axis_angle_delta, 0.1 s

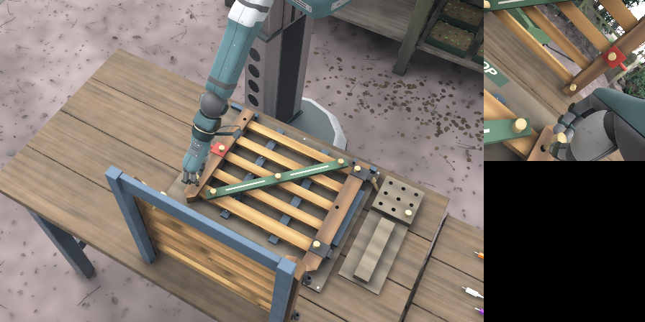R 212 -683 97, -1 -3 -100, 22 -97 3, 10, tips 15 35 123, 24 59 125, 6 60 125. Base. Camera 846 -1114 1397, -38 37 -85, 70 72 0

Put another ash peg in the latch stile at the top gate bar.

position: 0.0 0.0 -0.5; rotation: -0.01 -0.45 0.89 0.2; gripper: 0.0; thumb: 0.1 0.9 -0.3; index: -0.1 -0.5 -0.2; middle: 0.0 -0.4 -0.2
base: 0.0 0.0 0.0
